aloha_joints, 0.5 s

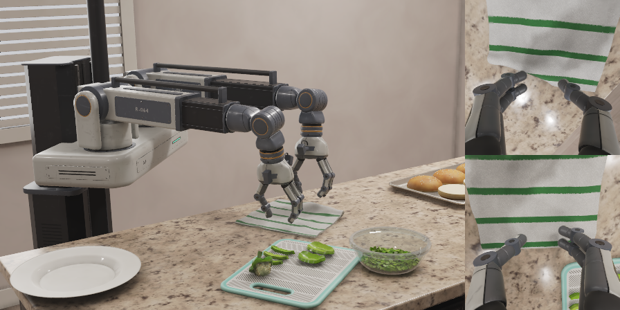R joints 21 88 111 10 -87 -3, 571 -320 954, 9 15 -98, 95 -31 4, 50, tips 0 -34 145, 12 33 147, -12 33 147. L joints -26 90 215 9 -85 8, 624 -151 966, 0 -18 -98, -95 29 -6, 49, tips 0 34 145, 12 -32 146, -12 -33 147. Torso joints 700. Camera 858 -1912 1503, -24 94 -24, 97 24 -3
[-0.452, 1.567, 0.215, 0.157, -1.485, 0.144, 0.39, 0.000, 0.034, 0.145, 0.012, -0.032, 0.146, -0.012, -0.033, 0.147, 0.358, 1.544, 0.111, 0.174, -1.511, -0.059, 0.40, 0.000, -0.034, 0.145, 0.012, 0.033, 0.147, -0.012, 0.033, 0.147, 0.700]

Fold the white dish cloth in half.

[-0.452, 1.567, 0.216, 0.157, -1.485, 0.146, 0.39, 0.000, 0.034, 0.145, 0.012, -0.033, 0.146, -0.012, -0.033, 0.146, 0.355, 1.503, 0.110, 0.174, -1.468, -0.062, 0.40, 0.000, -0.034, 0.146, 0.012, 0.033, 0.147, -0.012, 0.033, 0.147, 0.700]
